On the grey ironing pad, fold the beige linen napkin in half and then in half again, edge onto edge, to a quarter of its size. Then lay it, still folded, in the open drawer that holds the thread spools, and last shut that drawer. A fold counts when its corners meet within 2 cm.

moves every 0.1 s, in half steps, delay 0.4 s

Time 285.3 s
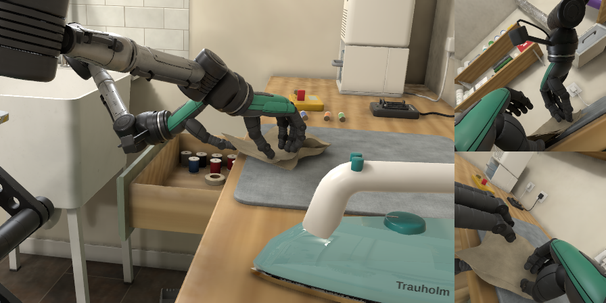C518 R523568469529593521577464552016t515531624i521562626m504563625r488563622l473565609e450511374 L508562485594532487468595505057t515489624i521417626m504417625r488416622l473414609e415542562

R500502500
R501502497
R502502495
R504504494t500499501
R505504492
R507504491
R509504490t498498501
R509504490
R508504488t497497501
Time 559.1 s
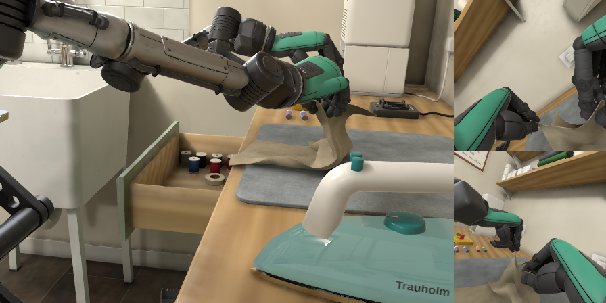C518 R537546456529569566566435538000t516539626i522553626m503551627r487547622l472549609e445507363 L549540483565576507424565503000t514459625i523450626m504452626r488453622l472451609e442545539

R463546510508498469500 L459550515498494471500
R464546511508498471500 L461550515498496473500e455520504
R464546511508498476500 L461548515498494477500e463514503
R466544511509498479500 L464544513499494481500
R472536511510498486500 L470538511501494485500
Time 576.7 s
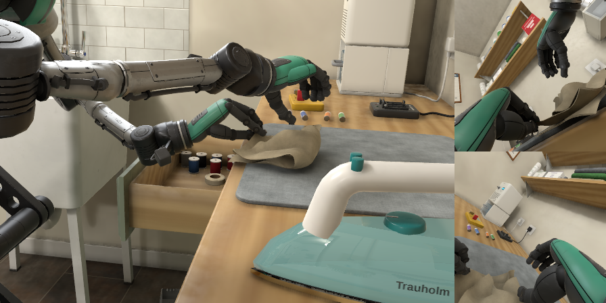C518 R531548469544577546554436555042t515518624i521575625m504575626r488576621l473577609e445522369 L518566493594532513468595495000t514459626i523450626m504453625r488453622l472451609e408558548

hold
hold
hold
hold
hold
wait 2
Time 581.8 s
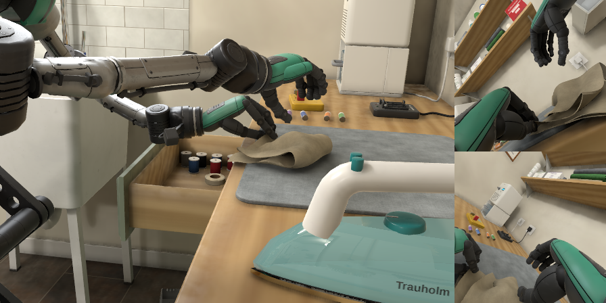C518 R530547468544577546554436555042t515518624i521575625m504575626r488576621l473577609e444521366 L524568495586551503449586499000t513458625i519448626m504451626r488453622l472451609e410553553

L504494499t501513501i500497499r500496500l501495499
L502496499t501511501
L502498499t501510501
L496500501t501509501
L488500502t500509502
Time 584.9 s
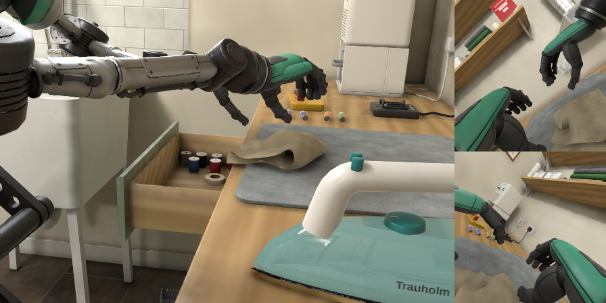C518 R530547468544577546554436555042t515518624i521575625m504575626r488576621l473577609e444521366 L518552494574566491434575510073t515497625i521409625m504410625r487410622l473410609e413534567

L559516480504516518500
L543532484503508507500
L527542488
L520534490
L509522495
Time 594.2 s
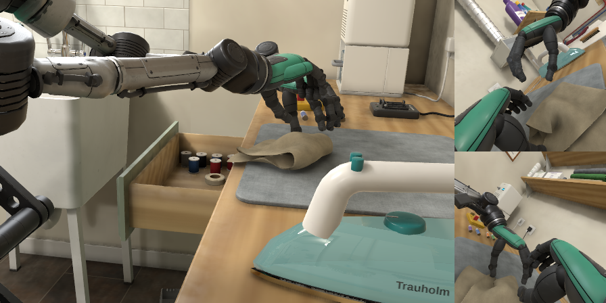C518 R530547468544577546554436555042t515518624i521575625m504575626r488576621l473577609e444521366 L542562483526584453463554576073t515497624i521409625m504410626r487409622l473409608e442541544

L492502512
L490502512
L490502512
L492502512t500502500
L490502512
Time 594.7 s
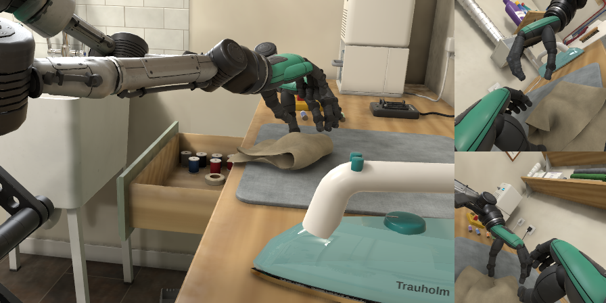C518 R530547468544577546554436555042t515518624i521575625m504575626r488576621l473577609e444521366 L541563484526584453463554576072t515496624i521409625m504410626r487409622l473409608e442541544

L488502513
L486500514t501504500
L486502514t501505500
L486502514
L487502511t501505500
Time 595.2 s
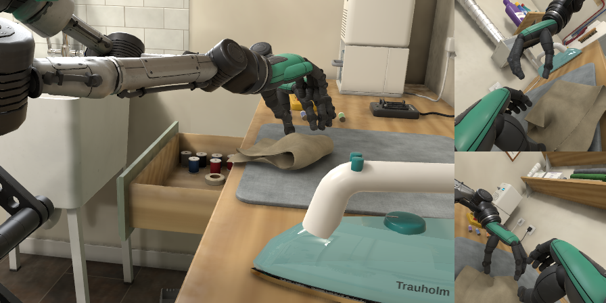C518 R530547468544577546554436555042t515518624i521575625m504575626r488576621l473577609e444521366 L539563487526584453463554576070t515494624i521409625m504410626r487409622l473409608e439541547

L490502508t501506500
hold
Lt501507499
hold
Lt501507499
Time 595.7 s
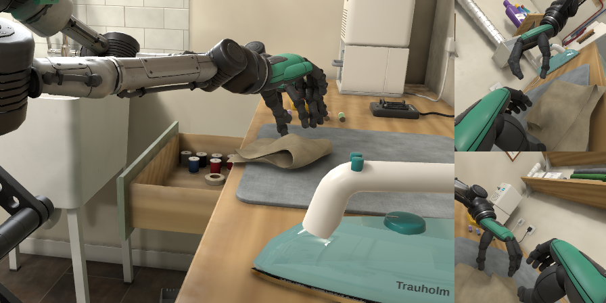C518 R530547468544577546554436555042t515518624i521575625m504575626r488576621l473577609e444521366 L535563490526584453464554576070t515495625i521409625m504410626r487409622l473409608e436541550

hold
L497502503
L492502507t501507499
L488502509
L488502509
L490502508
L490502508
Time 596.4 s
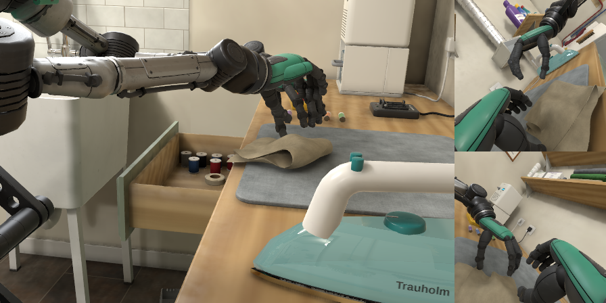C518 R530547468544577546554436555042t515518624i521575625m504575626r488576621l473577609e444521366 L535563490526584453464554576072t515496625i521409625m504410626r487409622l473409608e435541551

L486502509
L485502510t502505499
L484502508
L486502508
L487500505t501504500
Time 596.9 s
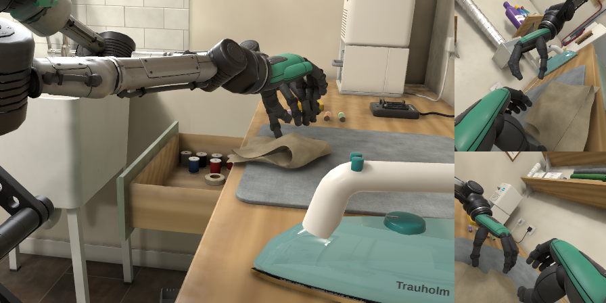C518 R530547468544577546554436555042t515518624i521575625m504575626r488576621l473577609e444521366 L533563492526584453464554576073t515498624i521409625m504410626r487409622l473409608e433541553

L488500502
L489502500
L490502497t501503500
L493502498t501502500
Lt502502500
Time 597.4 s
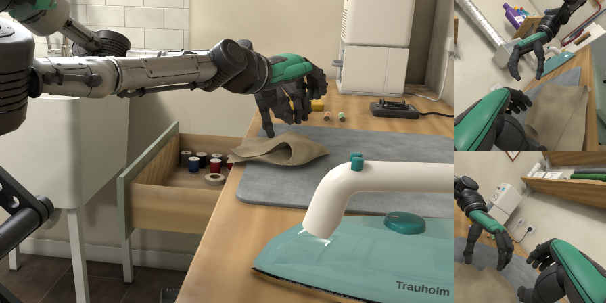C518 R530547468544577546554436555042t515518624i521575625m504575626r488576621l473577609e444521366 L529563495526584453464554576074t516499624i521409625m504410626r487409622l473409608e429541556

hold
Lt502502500
Lt502501500
L500498500t502498500i500503500m500503500r500502500l500505501
L501484502497502499500t501491500i500508500m500508500r500508500l500508501
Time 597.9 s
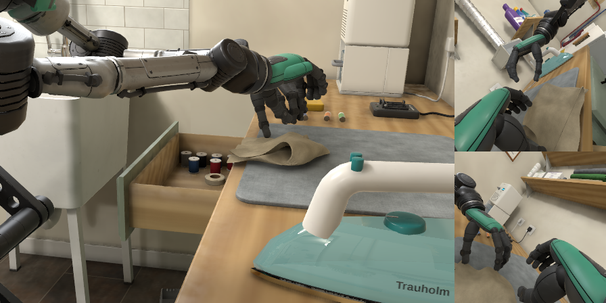C518 R530547468544577546554436555042t515518624i521575625m504575626r488576621l473577609e444521366 L527563495526584453464554576074t514498624i521409625m504410626r487409622l473409608e427541557

L505470507495504498500t500487500i500512500m500512500r500511500
L513468517490514495500t499497500i500501500m500501500r500507500l500502500
L519480523483524494500t500492500i500504500m500502499r500506500l500504500
L527496520480530493500t500497500i500504500m500503500l500503500
L530508512481532494500t500496500i500505500m500505500l500502500
L531516503483532496500t500495500i500503500m500502500
L529520498489528498500t501486498i500506499m500503499
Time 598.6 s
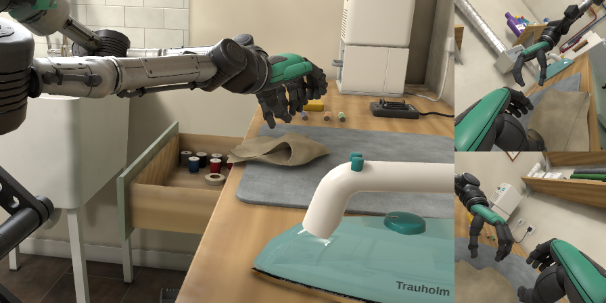C518 R530547468544577546554436555042t515518624i521575625m504575626r488576621l473577609e444521366 L528558497524581447470558576057t515489624i521417625m504417626r487419622l473417609e429540556

L518514496493516498500t500501500i500500499m500501500
Lt500505500i500498500
hold
L499498503503500501500
L498500501
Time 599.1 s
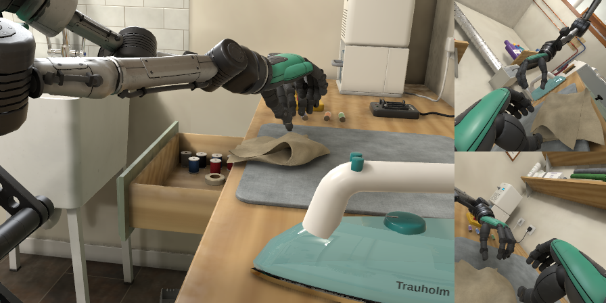C518 R530547468544577546554437555042t515518624i521575625m504575626r488576621l473577609e444521366 L535560498511571430492571570038t516477624i521426625m504423625r487422622l473420609e448538539

hold
hold
L501502491
L501506480
L500508470
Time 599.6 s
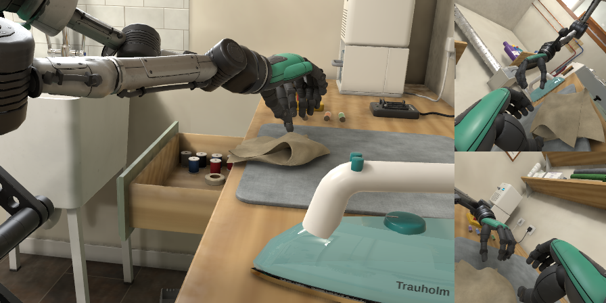C518 R530547468544577546554436555042t515518624i521575626m504575626r488576621l473577609e444521366 L535560498510571430493571571047t515484624i521422625m504423625r487422622l473420609e451536537

L501506470
L501502474
L501500480
L500500489
hold
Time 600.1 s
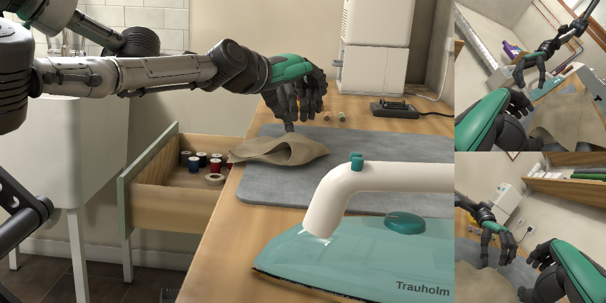C518 R530547468544577546554436555042t515518624i521575625m504575626r488576621l473577609e444521366 L535561495510571430493570571047t515484624i521422625m504423625r487422622l473420609e451537536

hold
L498498490
L497496480
L493496477
L490496480
L486496490
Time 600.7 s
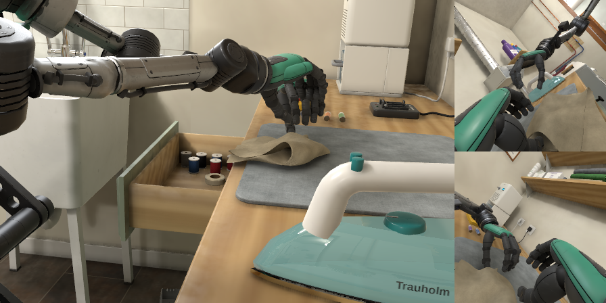C518 R530547468544577546554436555042t515518624i521575625m504575626r488576621l473577609e444521366 L536562491510571430493570571047t515484624i521422625m504423625r487422622l473420609e451538535

L480494499
L479496508
L481496511e483504523
L488496509
hold
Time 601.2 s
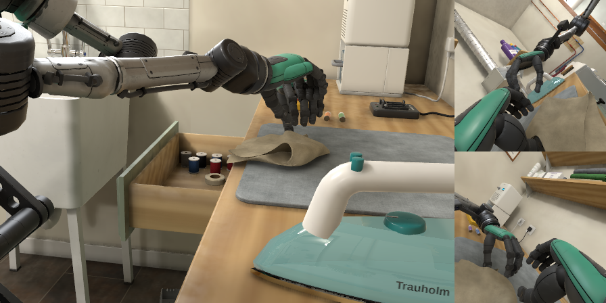C518 R530547468544577546554436555042t515518624i521575625m504575626r488576621l473577609e444521366 L534561486510571430493570571047t515484624i521422625m504423625r487422622l473420609e448541535

L500500500
hold
hold
hold
L498504494
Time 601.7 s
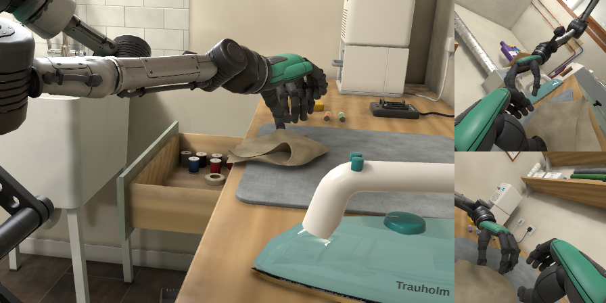C518 R530547468544577546554436555042t515518624i521575625m504575626r488576621l473577609e444521366 L530560488510571430493570571047t515484624i521422625m504423625r487422622l473420609e444542540

L498506490
L495504487
L493498488
L493496492
hold
hold
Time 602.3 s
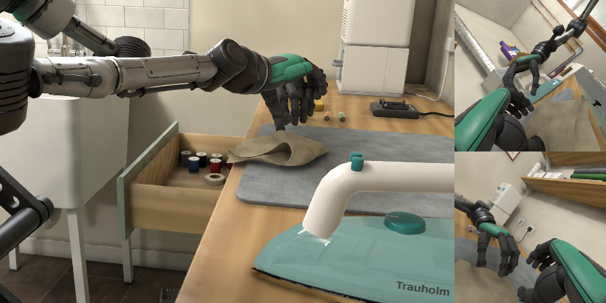C518 R530547468544577546554436555042t515518624i521575625m504575626r488576621l473577609e444521366 L530561486510571430493570571047t515484624i521422625m504423625r487422622l473420609e444543539

hold
L501500502t500495500i500505500m500505500r500506500l500504500
L500502504
L500502504i500505500m500505500r500506500l500504500
L500502504t500496500i500504500m500505500r500506500l500504500
L500502504i500504500m500505500r500506500l500504500
L498502505t500497500i500504500m500505500r500506500l500504500
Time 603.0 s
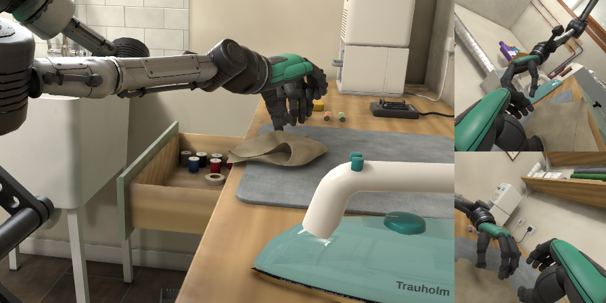C518 R530547468544577546554436555042t515518624i521575626m504575626r488576621l473577609e444521366 L529561485510571430493570571045t515483624i521423625m504424625r487424622l473421609e443543540

L498502505t500497500i500504500m500505500r500506500l500505500
L500502504t500496500i500504500m500505500r500506500l500505500
L500502504t500496500i500504500m500505500r500506499l500505500
L500502504t500496500i500504500m500505500r500506499l500505500
L500504504t500496500i500504500m500505500r500506500l500505500
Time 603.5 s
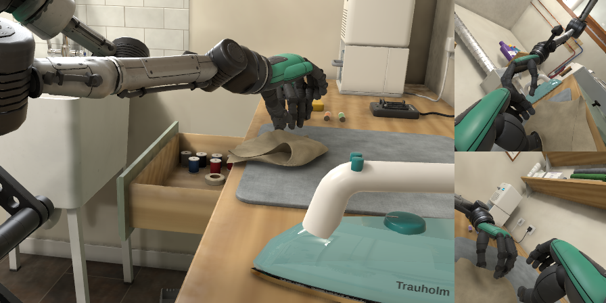C518 R530547468544577546554436555042t515518624i521575625m504575626r488576621l473577609e444521366 L529562486510571430493570571032t515478624i521430625m504432625r487433622l473427609e443543540

L500504504t500496500i500505500m500505500l500505500
L499504503t500496500i500505500m500505500r500505500l500505500
L500504504t500496500i500505500m500506500r500506500l500505500
L500504504t500496500i500505500m500506500r500506500l500506500
L500502504t499495500i500505500m500506500r500505500l500506500
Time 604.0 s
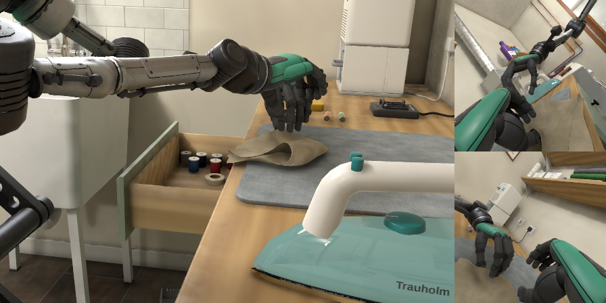C518 R530547468544577546554436555042t515518624i521575625m504575626r488576621l473577609e444521366 L529563487510571430493570571019t515472624i521437625m504440625r487443621l473435609e443543540

L498502505t499495500i500505500m500506500l500506500
L498504505t500495500i500505500l500506500
Lt500495500i500506499
Lt500494500m500502499
Lt500492500i500505499
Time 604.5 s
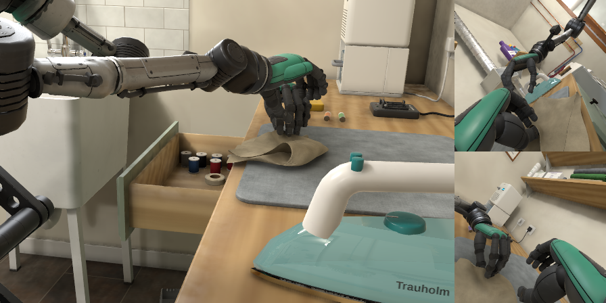C518 R530547468544577546554436555042t515518624i521575626m504575626r488576621l473577609e444521366 L529564489510571430493570571003t515466624i521445626m504449626r487452622l472445609e443543540

Lt501493498m500503499
Lt501485494i499510496m501505497
Lt502477490i498513494m501507496
Lt502474490i498513495
hold
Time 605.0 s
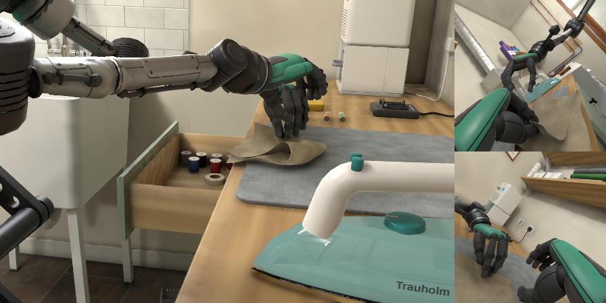C518 R530547468544577546554436555042t515518624i521575625m504575626r488576621l473577609e444521366 L529565489510571430493570571000t515463626i522449626m504452626r487453622l472451610e443544540

hold
Lt502475490
hold
hold
L510496505
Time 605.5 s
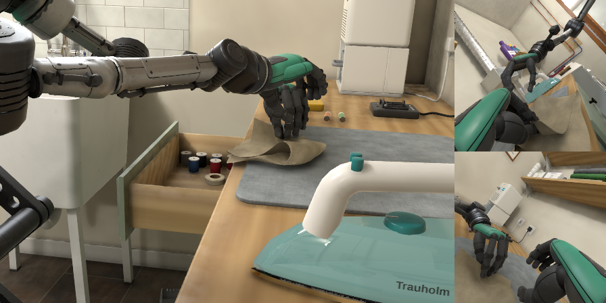C518 R530547468544577546554436555042t515518624i521575625m504575626r488576621l473577609e444521366 L529564489510571430493570571000t515462625i523451625m504454625r487453622l472451609e443544540

L521494509
L527496509
L526500507
L519506506
L510512503
L505510502
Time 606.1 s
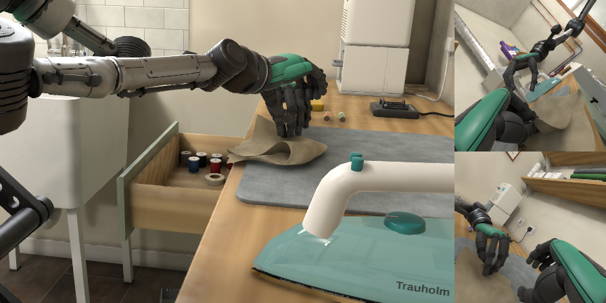C518 R530547468544577546554436555042t515518624i521575625m504575626r488576621l473577609e444521366 L531564490510571430493570571000t515462625i523450625m504454625r487453622l472451609e445542538

hold
hold
hold
hold
hold
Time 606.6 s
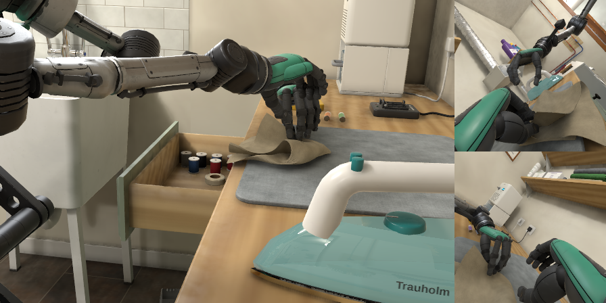C518 R530547468544577546554436555042t515518624i521575626m504575626r488576621l473577609e444521366 L535566492510571430493571571000t515462625i523450625m504454625r487453622l472451609e451539534

L500502500
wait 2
L501502497
L505502496
L509502495
L512502493
L512502493
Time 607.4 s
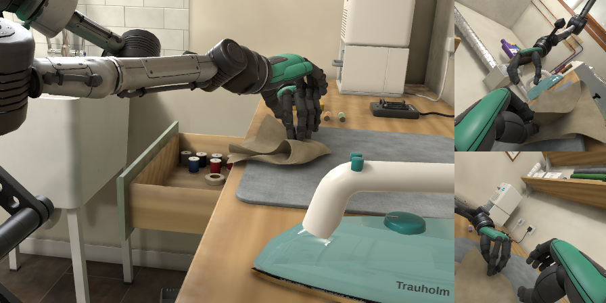C518 R530547468544577546554436555042t515518624i521575625m504575626r488576621l473577609e444521366 L535566492510571430493570571000t515462625i523450625m504454625r487453622l472451609e451538534

L512502493
L512502493
L512502493
L509502495
hold
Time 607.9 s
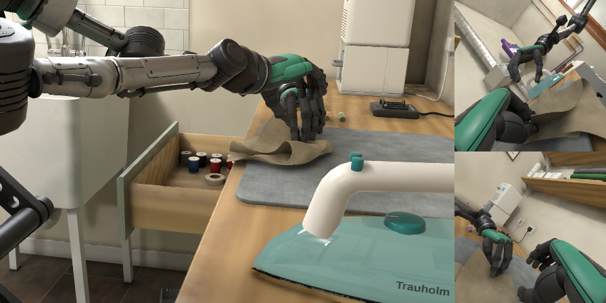C518 R530547468544577546554436555042t515518624i521575626m504575626r488576621l473577609e444521366 L537566490510571430493571570000t515462625i523450625m504454625r487453622l472451609e454536531

L502500499
hold
hold
hold
hold
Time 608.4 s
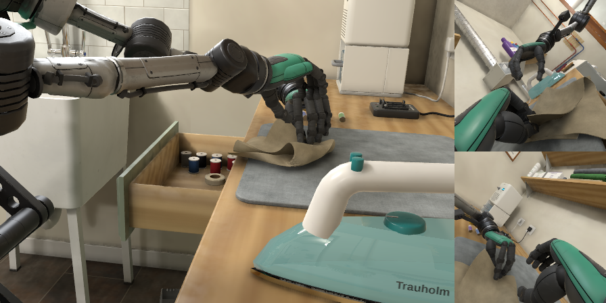C518 R530547468544577546554436555042t515518624i521575626m504575626r488576621l473577609e444521366 L540567489510571430493571570000t515462625i523450626m504454625r487453622l472451609e458532526

hold
hold
hold
hold
hold
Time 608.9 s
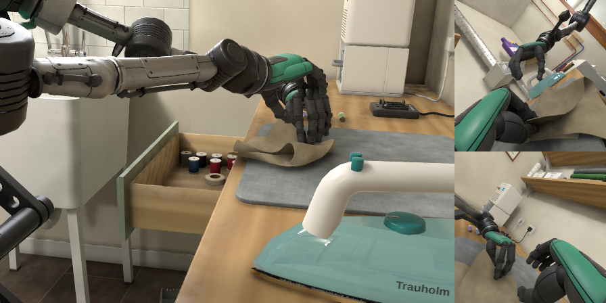C518 R530547468544577546554436555042t515518624i521575625m504575626r488576621l473577609e444521366 L540567489510571430493571570000t515462625i523450626m504454625r487453622l472451609e458531526

hold
L494486500500498500500
L488472502500494500500
L479474508500484500500
L472482511497474499500
L466490513497466499500
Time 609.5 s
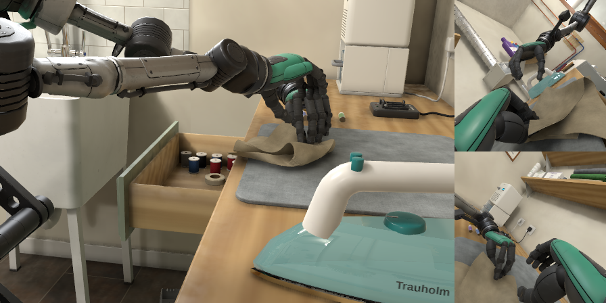C518 R530547468544577546554436555042t515518624i521575625m504575626r488576621l473577609e444521366 L540567489510571430493571570000t515462625i523450626m504454625r487453622l472451609e458531526

L464490513497462499500
L467494515497460499500
L470500518497460499500e413518552
L478510515498470501500
L489518511498482501500
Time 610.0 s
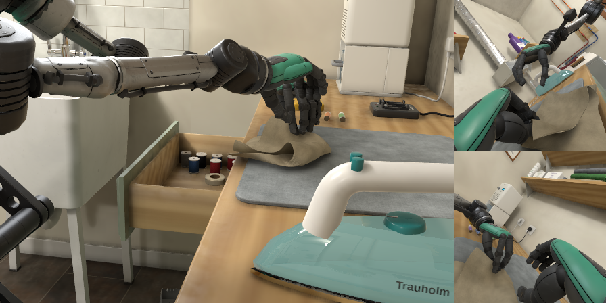C518 R530547468544577546554436555042t515518624i521575625m504575626r488576621l473577609e444521366 L535562491522571433481570569000t515461625i523450626m504454625r487453622l472451609e440545541

L500518506
hold
hold
hold
hold
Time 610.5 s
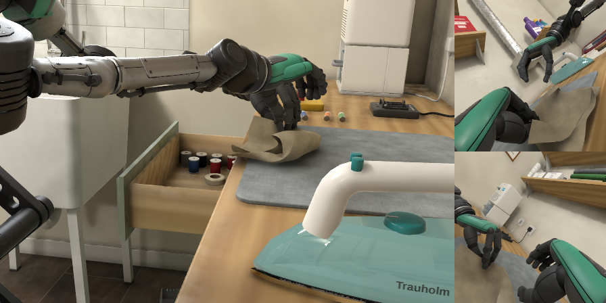C518 R530547468544577546554436555042t515518624i521575625m504575626r488576621l473577609e444521366 L530563494539571441463571560000t515461625i523450626m504454625r487453622l472451609e421550552

L499498498t502480492i497510496m501502498r500498500l500498500
L500496496t501493497i498499500m500492500r500492500l499493500
L500492496t500507499i498488500m500483500r499480502l499482501
L500492496t500512499i499485500m500487500r500487500l500486500
L500492496t500513500i499484500m500488500r501492499
L502494495t500507500i499494499r501496499l501496499
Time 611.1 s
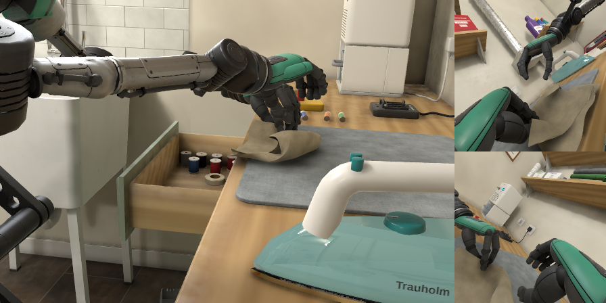C518 R530547468544577546554436555042t515518624i521575625m504575626r488576621l473577609e444521366 L530565495541570441463571559000t515461625i523450626m504454625r487453622l472450609e421551551

L502494495m500497500
L502494495
L500494496
L501494497
L503496503
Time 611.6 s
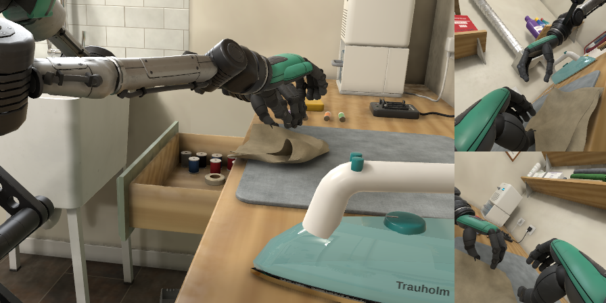C518 R530547468544577546554436555042t515518624i521575626m504575626r488576621l473577609e444521366 L530564494540570441462571559022t515471624i521433626m504436625r488436622l472434609e422550552

L508498510
L511500517
L512500521
L513498523
L515494524
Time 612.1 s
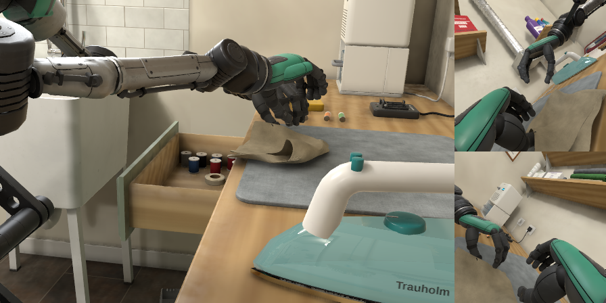C518 R530547468544577546554436555042t515518624i521575625m504575626r488576621l473577609e444521366 L531562493541570441463571559024t515473624i521434625m504434625r488433622l472432609e423550551

L514488527
L513482529
L512474532
L511470528
L505478519
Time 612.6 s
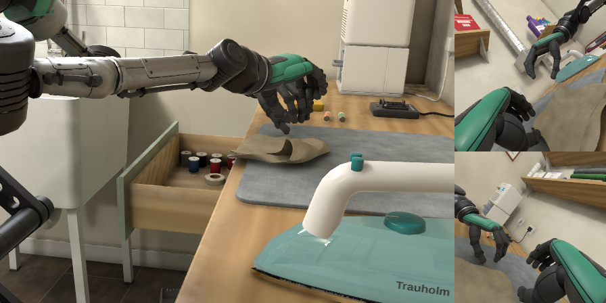C518 R530547468544577546554436555042t515518624i521575625m504575626r488576621l473577609e444521366 L534562498541570441463571559024t515473624i521434625m504434625r488433622l472432609e425549551

L500490506
hold
hold
L515506490500514500500t500504500i500496500m500496500r500496500l500496500
L531510480502528499500
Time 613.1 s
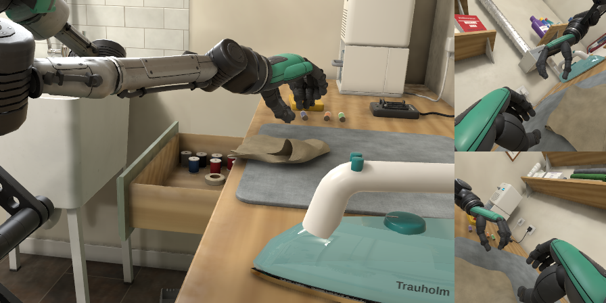C518 R530547468544577546554436555042t515518624i521575625m504575626r488576621l473577609e444521366 L537556505541570441462571559024t515473624i521434625m504434625r488433622l472432609e428546552

L541512472502536499500
L540512470502534499500
L532516467500526500500
L525522465503516501500
L517524470
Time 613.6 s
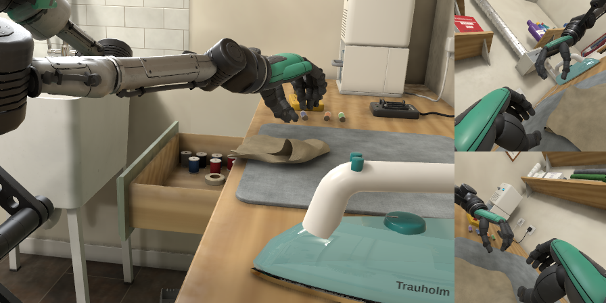C518 R530547468544577546554436555042t515518624i521575625m504575626r488576621l473577609e444521366 L540557503535570438468571563029t515476624i521431625m504431625r488430622l472429609e435545548

L511520479
L505512490500500500500
L503504497
hold
hold
